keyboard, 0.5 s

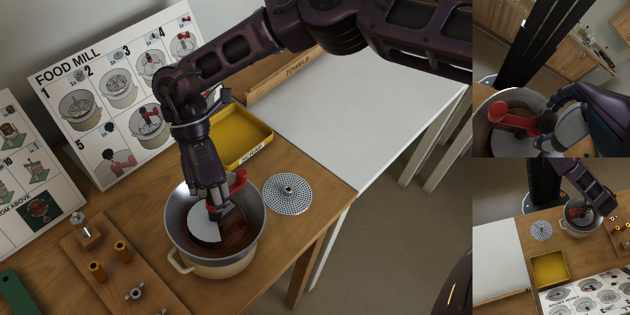R -41 594 380, 0 100 0, 40 0 -92, 47, tips 12 9 105, 20 69 106, 6 70 106, -9 34 51, -18 33 47. Base. Camera 804, 0 79 61, 100 0 0

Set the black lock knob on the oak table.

> a1 r1 s1 x1 ring 0 0 4 little 0 0 1
